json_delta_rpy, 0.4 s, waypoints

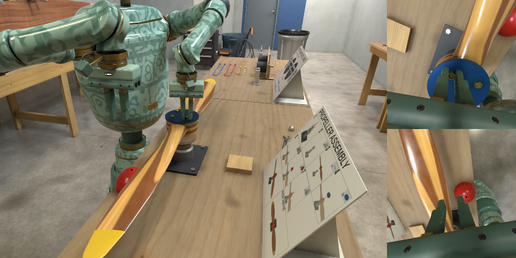R 389 -380 1167, 0 0 -100, -93 -36 0, 21. L 379 -81 1055, 0 0 -100, -87 -50 0, 12. Base. Camera 885 -787 1433, -50 74 -44, 83 56 0

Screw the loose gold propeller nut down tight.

{"right": {"position": {"x": -0.2, "y": 1.0, "z": 0.5}, "rotation": {"roll": 0.0, "pitch": 0.0, "yaw": -0.1}}, "left": {"position": {"x": -0.7, "y": 0.0, "z": -0.5}, "rotation": {"roll": 0.5, "pitch": 0.1, "yaw": -57.2}, "grip": 0.06}, "base": {"forward": 0.0, "left": 0.3, "turn_left": -0.1}}
